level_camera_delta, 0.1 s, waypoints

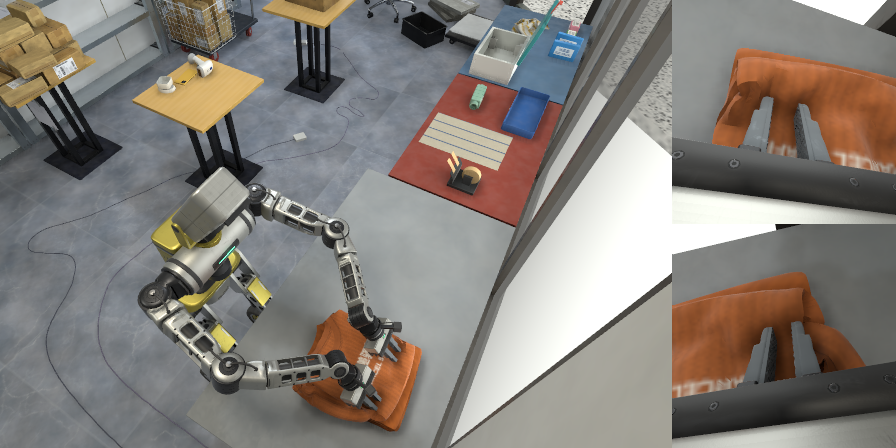R 127 1306 323, 56 78 -28, -45 0 -89, 18. L 200 1306 471, 56 78 -27, -44 0 -90, 24. Base. Camera 1391, 1 80 60, 100 -1 0

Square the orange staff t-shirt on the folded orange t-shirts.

R500509500501500501499 L500510500501500501500 B500500500
